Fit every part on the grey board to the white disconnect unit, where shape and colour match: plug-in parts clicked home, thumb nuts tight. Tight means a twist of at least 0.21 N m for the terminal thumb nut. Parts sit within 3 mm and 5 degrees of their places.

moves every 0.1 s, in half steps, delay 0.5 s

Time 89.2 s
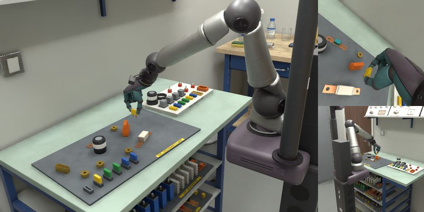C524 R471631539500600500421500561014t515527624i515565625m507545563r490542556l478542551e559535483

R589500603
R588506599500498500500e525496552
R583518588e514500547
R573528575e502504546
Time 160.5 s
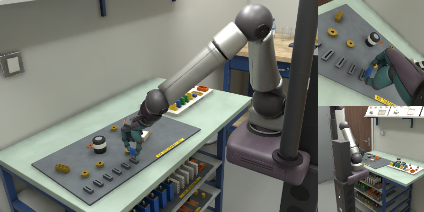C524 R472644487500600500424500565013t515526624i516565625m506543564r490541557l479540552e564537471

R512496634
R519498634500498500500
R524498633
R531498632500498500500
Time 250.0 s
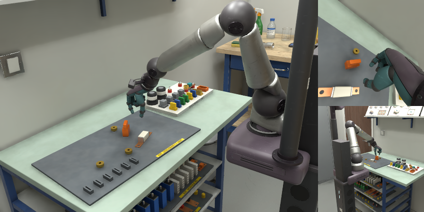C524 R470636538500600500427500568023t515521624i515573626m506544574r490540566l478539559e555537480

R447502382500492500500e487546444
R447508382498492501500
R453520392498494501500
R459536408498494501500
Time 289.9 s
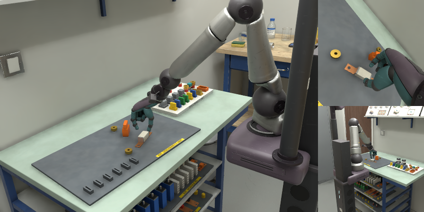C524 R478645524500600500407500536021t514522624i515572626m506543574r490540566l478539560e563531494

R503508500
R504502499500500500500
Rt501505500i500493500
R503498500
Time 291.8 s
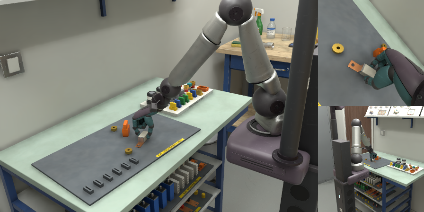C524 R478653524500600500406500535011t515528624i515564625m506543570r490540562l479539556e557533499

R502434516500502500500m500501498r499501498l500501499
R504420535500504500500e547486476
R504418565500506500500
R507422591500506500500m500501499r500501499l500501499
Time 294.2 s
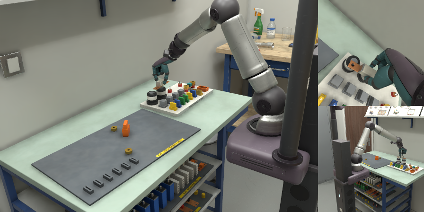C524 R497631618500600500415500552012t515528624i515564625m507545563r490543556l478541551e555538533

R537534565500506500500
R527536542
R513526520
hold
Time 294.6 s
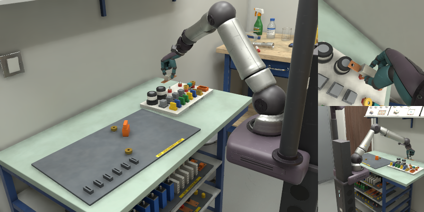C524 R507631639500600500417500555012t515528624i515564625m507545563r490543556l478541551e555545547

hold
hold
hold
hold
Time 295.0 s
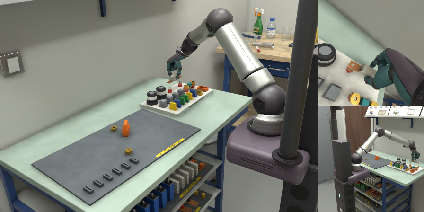C524 R513638650500600500418500558012t515528624i515564625m507545563r490543556l478541551e555552557

R502498496
R501498494
hold
R500496497
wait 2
R502510499500502500500
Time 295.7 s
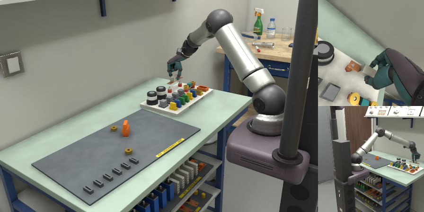C524 R514639651500600500418500558012t515528624i515564625m507545563r490543556l478541551e555553558

R502522499500504500500
R501524502
R501516502
R502510503
R501506502
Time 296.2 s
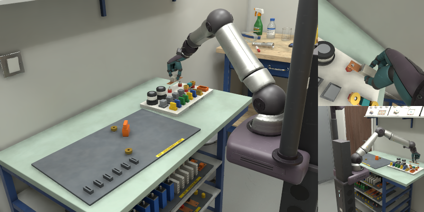C524 R514639651500600500418500558012t515528624i515564625m507545563r490543556l478541551e555553558

R501508502
R500508500
hold
hold
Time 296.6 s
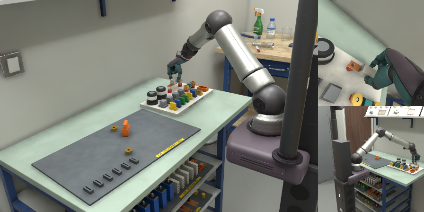C524 R514643651500600500419500559012t515528624i515564625m507545563r490543556l478541551e555554559

R502498496
hold
hold
hold
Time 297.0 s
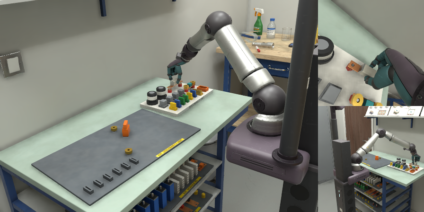C524 R514644652500600500419500559012t515528624i515564625m507545563r490543556l478541551e555555560

R502502499
R502506499
R502512499
R502512499
hold
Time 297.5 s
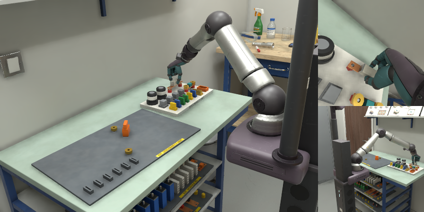C524 R514645651500600500419500559012t515528624i515564625m507545563r490543556l478541551e555555560

hold
hold
hold
hold
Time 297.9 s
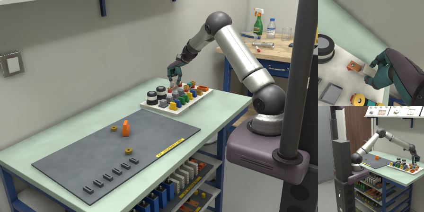C524 R514646651500600500420500559012t515528624i515564625m507545563r490543556l478541551e555555560

R502500499
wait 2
Rt501507498i501493498
Rt499500500i500499500
Rt500498500i500502500
Rt500496500i500504500
Rt500495500i500506500m500500502r500499502l500499501
Rt500497500i500505500m500498506r500498506l501498505
Rm500498507r500499505l500499504
Rm500499507r500499503l500499503
Rm500500505r500500502l500499504
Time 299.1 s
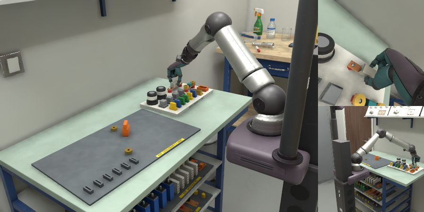C524 R514647651500600500419500559015t514526624i515566626m507545563r490543556l478541551e555556561

R502496499m500500502r500500502
Rm500500502r500500502l501500503
Ri500499500r500500502
R500498497r500500502
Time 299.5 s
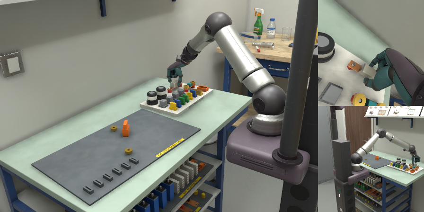C524 R514647651500600500420500559020t514522624i515571626m507543569r490541561l478540555e555556561

Rr500500502l500500501
hold
Rr500500501
R502486499
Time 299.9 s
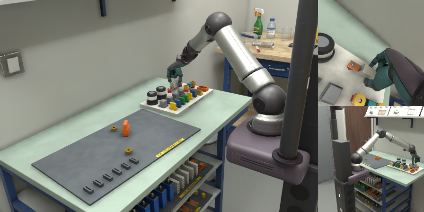C524 R514647651500600500420500559020t514522624i515571626m507543574r490541564l479539559e555556561

R502468499
R496448485
R486436463
R472440433t501498500i500502500e491454436
R460454405e489450420
R454472387i500502500e491450413
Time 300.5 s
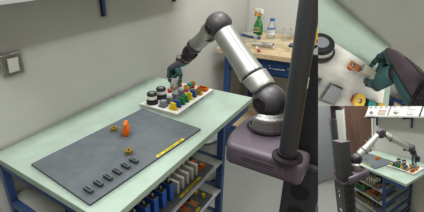C524 R514646651500600500420500559020t514522624i515571626m507543574r490541566l478539560e555556560

R451486377e497452414
R451494374e502456418
R453498372e505462421
R453500372e508468421
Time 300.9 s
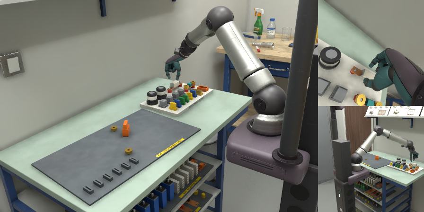C524 R510636644500600500420500559021t515521624i515572626m507543574r490541566l478539560e555550554

R455500373500498500500e509472423
R455500373
R457498372
R457498372
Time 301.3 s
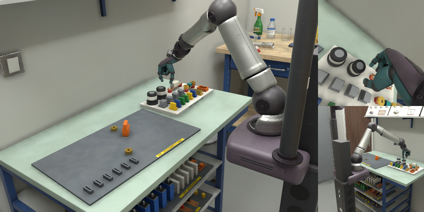C524 R501633622500600500420500559023t515520624i515573626m507543574r490541566l478539560e554541538

R460498372
R460500372
R461500371
R461498371
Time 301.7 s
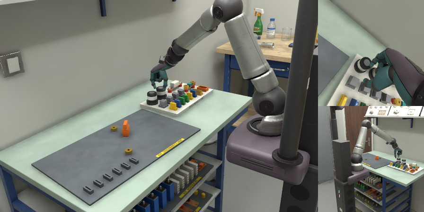C524 R493634600500600501419499559023t515520624i515573626m507543574r490541566l478539560e556535524

R464498371e502504410
R466498370
R466500370
R466498367
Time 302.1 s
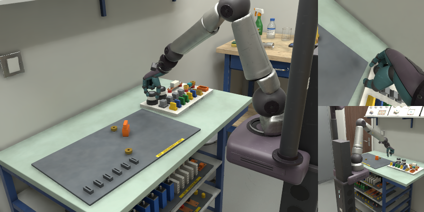C524 R485634577500600501419499559023t515520624i515573626m507543574r490541566l478539560e558532511

R467498369
R469498368
R472500368
R473506369500498500500e510538404
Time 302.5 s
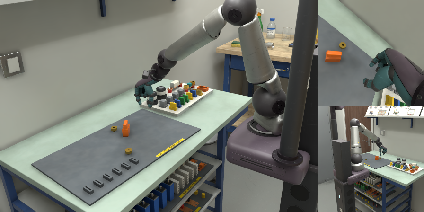C524 R478634554500600500419500559023t515520624i515573626m507543574r490541566l478539560e559532495

R474518371e508544408
R477534384e500548417
R480550402
R489558430
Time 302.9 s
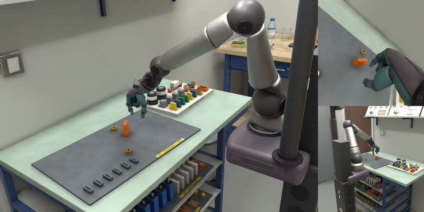C524 R472634530500600500419500559023t515520624i515573626m507543574r490541566l478539560e561536478

R494560456
R499546478
R500526493
hold
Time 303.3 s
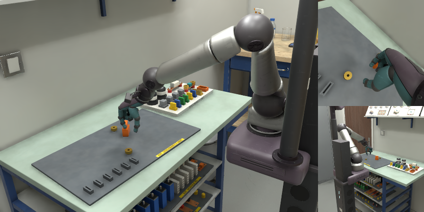C524 R467638508500600501419499558023t515520624i515573626m507543574r490541566l478539560e562543462

hold
hold
hold
hold
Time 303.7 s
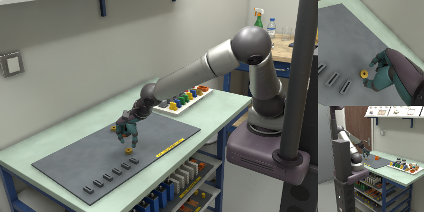C524 R466647500500600501419500558023t515520624i515573626m507543574r490541566l478539560e559550455

R502500503
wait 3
R503508500
R503520500
R504526502
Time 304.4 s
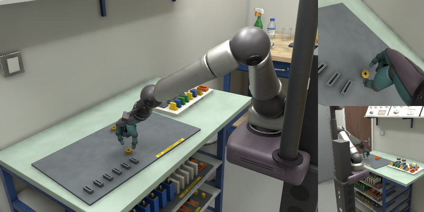C524 R466648500500600501419500558023t515520624i515573626m507543574r490541566l478539560e559550455

R503524500
R503520500
R503518500
R503512500
R501506502
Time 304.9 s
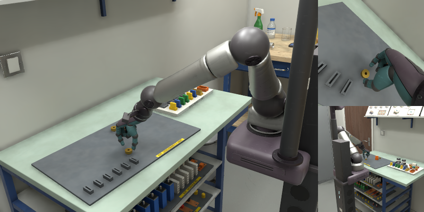C524 R466650500500600501419500558023t515520624i515573626m507543574r490541566l478539560e558550455

hold
Rt500505500i500494500
hold
Rt500505500i500494500
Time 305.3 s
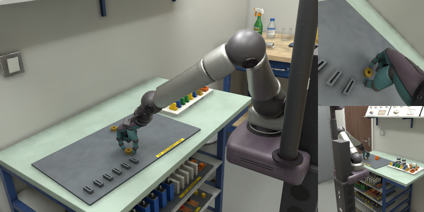C524 R466654500500600500419500558023t515520624i515573626m507543574r490541566l478539560e556552455

Rt500504500i500494500
Rt500504500i500494500
Rt500504500i500496500
R503498500t500502500i501495499
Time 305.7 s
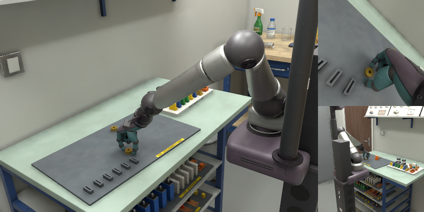C524 R466655500500600500419500558021t515521624i515572626m507543574r490541566l478539560e555552455

Rt500506498i501491497m500500499r500500499l501500498
Rt501511497i502487496m500500497r500500497
Rt501512497l501500497
Rt501513497m500500497r500500497
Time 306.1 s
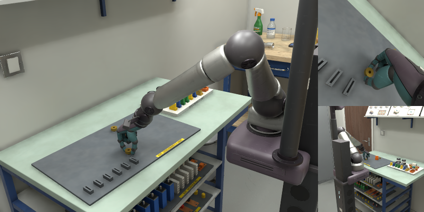C524 R466655500500600501419500558013t515527624i515565626m507543574r490541566l478539560e555552455

Rm500500497r500500497l501500497
Rm500500497r500500497
Rm500500497r500500497l500500498
Rm500500497r500501497l500500498
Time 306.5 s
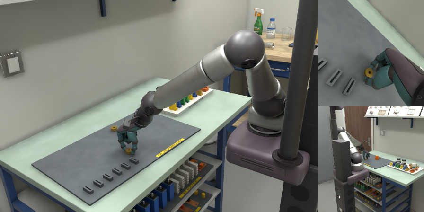C524 R466655500500600500419500558012t515526624i515563625m507543572r490541564l479539558e555552455

hold
R501494502m500500497r500501498l500501498
R501478502
R504456505
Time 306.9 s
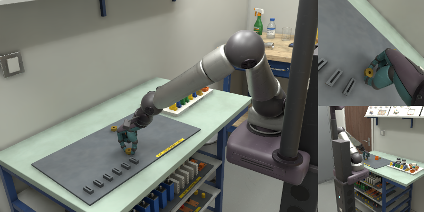C524 R466655500500600501419500558011t515527624i516563625m507543569r490540561l479539555e555552455

R506434518m500501499r499501499l500501499
R511420537
R515418566
R519424591
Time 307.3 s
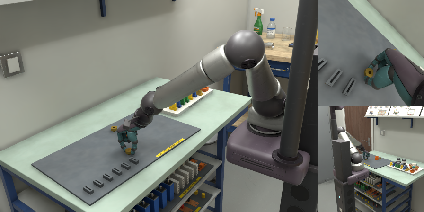C524 R466655500500600501419500558011t515527624i516563625m507544565r490541558l479539553e555552455

R525442612
R529458624e500456583
R531476630e494462588
R533488631e489468591
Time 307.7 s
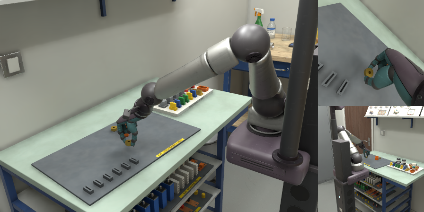C524 R466645503500600501419500558012t515527624i516563625m507544563r490542556l478541551e560547457

R533496631e489474594
R535498632e489480594
R535498632e492484592
R537496630e493488589
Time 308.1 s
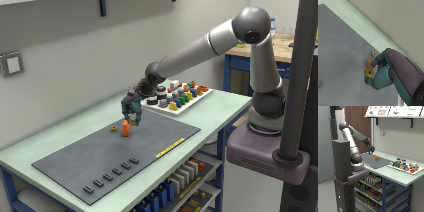C524 R470634521500600500419500558012t515527624i516563625m507544563r490542556l478541551e562538470

R539496629e491494587
R540496631e492498584
R540498631e490504583
R543498631t502513497r500501499l500501500e489508581
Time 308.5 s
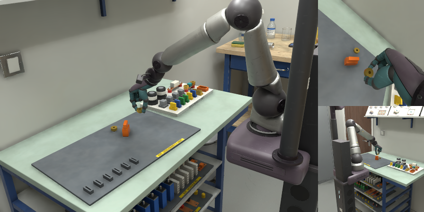C524 R475633544500600500419500558012t515527624i516563625m507544563r490542556l478541551e560533487

R544498630e488510580
R544498630e487514578
R543498628e484520578
R543498628e484524578
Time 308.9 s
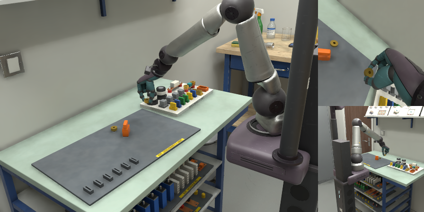C524 R482632568500600500419500558012t515527624i516563625m507544563r490542556l478541551e559532503

R546498629e485528579
R547498628e486532581
R549500626e488536583
R548504622
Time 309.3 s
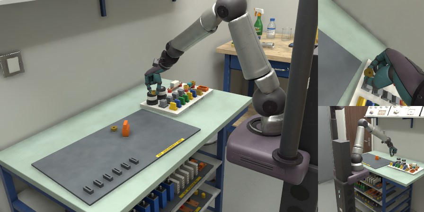C524 R489632591500600500419500558012t516527624i516563625m507544563r490543556l478542551e557533517

R544512613
R539522596
R529534571
R521538547
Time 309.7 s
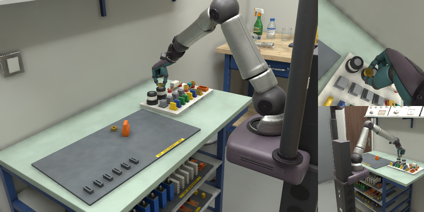C524 R496632614500600500419500558012t516527624i516563626m507544563r490543556l478542551e554538531

R510528523
hold
R503500500
R503498498500500500500
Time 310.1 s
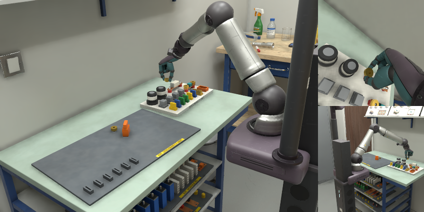C524 R504634635500600500419500558012t516527624i516563626m507544563r490543556l478542551e553545545

hold
R502500499
R502510499
R502522499
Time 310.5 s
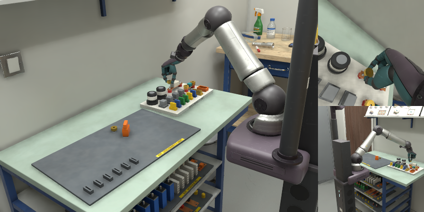C524 R506640641500600500419500558012t516527624i516563626m507544563r490543556l478542551e553549551

R502520499
R502510499
hold
hold
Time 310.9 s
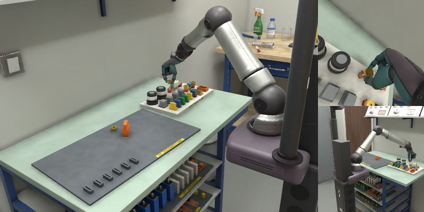C524 R506640641500600500419500558012t516527624i516563626m507544563r490543556l478542551e553549551

hold
hold
hold
R500498497
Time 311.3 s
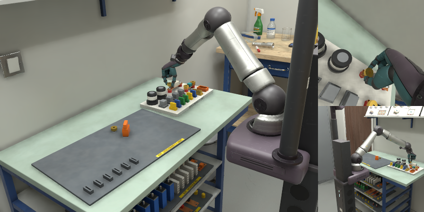C524 R506643641500600500419500558012t516527624i516563626m507544563r490543556l478542551e553550553

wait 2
R503502500
R501506502
R501508504
R501508504
R502508503
R502510499
hold
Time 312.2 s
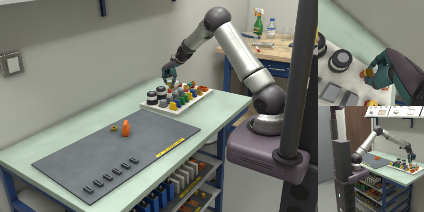C524 R506643641500600500419500558012t516527624i516563626m507544563r490543556l478542551e553550553

hold
hold
hold
Rt501506499i501495499
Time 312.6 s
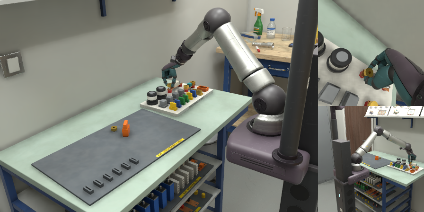C524 R506645642500600500419500558012t516527624i516563625m507544563r490543556l478542551e552551554

Rt500499500i500499500
Rt500498500i500502500
Rt500496500i500504500
hold
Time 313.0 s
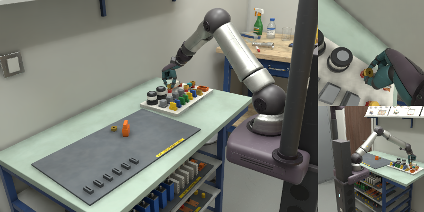C524 R506646642500600500419500558012t516527624i516563625m507544563r490543556l478542551e552551554

Ri500504500m500500501r500500501l500500501
Rt500501500m500499505r500498504l501498503
Rt499501500i499501500m500500506r500499503l500499503
R502500486m499500506r500498506l501498505
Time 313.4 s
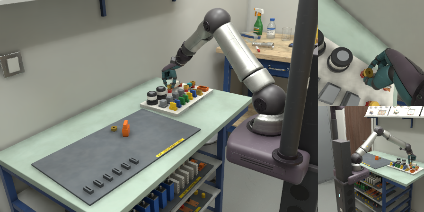C524 R506646641500600500419500558015t516525625i516565626m507544563r490543556l478542551e552551554

R503502465t499501500m499500506r500500504l500500503
R514502472m500500502r500500504l500500503
R534500512m500500502r500500502l500500502e507504510
R531500547i500499499m500500502r500500502
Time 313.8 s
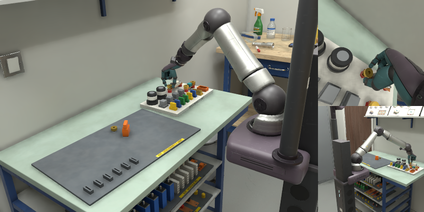C524 R506646642500600500419500558018t516523625i516569626m507544566r490542558l478540553e552551554

R505500559i500496499l501500501
R472500526i500494499r500499501l501500501
R449500476i500498500r500499501
R463498445
